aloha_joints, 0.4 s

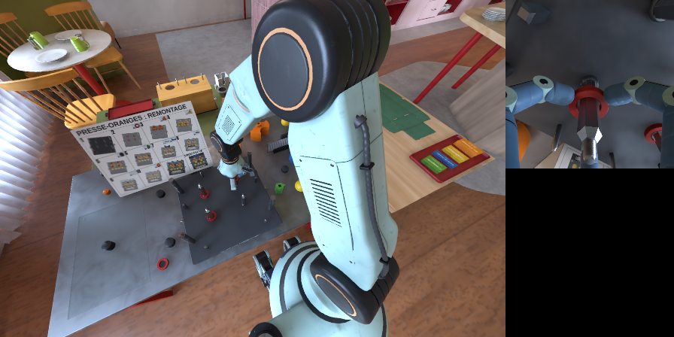R joints -17 22 119 -5 30 -79, 380 123 870, 0 0 -100, -19 98 0, 33, tips 0 -25 132, 21 11 132, -22 12 132. Torso joints 255. Base. Camera 38 183 1489, 49 -21 -85, -38 -92 0
[-0.297, 0.387, 2.083, -0.089, 0.528, -1.387, 0.23, 0.000, -0.025, 0.132, 0.021, 0.011, 0.132, -0.022, 0.012, 0.132, 0.255, 0.000, 0.000, 0.000]

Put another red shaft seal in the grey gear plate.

[-0.296, 0.411, 2.089, -0.094, 0.498, -1.382, 0.13, 0.000, -0.022, 0.130, 0.018, 0.010, 0.130, -0.018, 0.009, 0.130, 0.255, 0.000, 0.000, 0.000]
